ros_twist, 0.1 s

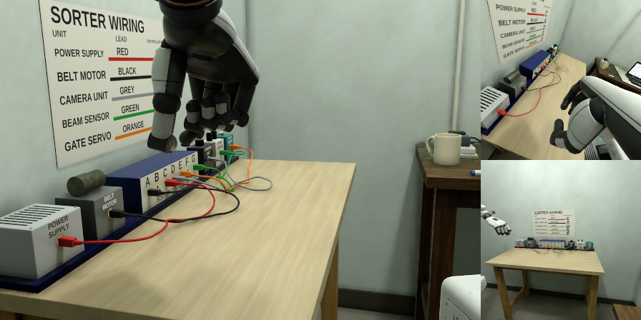R 536 -147 194, 22 -10 -97, -43 -90 0, 14, tips 25 42 154, 25 92 156, 8 62 105, -14 57 94, -30 56 85. Base. Camera 512 452 303, -9 -97 -20, -99 10 -3

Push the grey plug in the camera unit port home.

twist: {linear: {x: -0.053, y: -0.155, z: -0.003}, angular: {x: 0.00, y: 0.00, z: 0.00}}
gripper: {position: 0.007}
thumb: {thumb_x: 0.000, thumb_y: 0.000, thumb_z: 0.000}
index: {index_x: 0.000, index_y: 0.000, index_z: 0.000}
middle: {middle_x: 0.000, middle_y: 0.000, middle_z: 0.000}
ring: {ring_x: 0.000, ring_y: 0.000, ring_z: 0.000}
little: {little_x: 0.000, little_y: 0.000, little_z: 0.000}
cmd_vel: {linear: {x: 0.000, y: 0.000}, angular: {z: 0.00}}
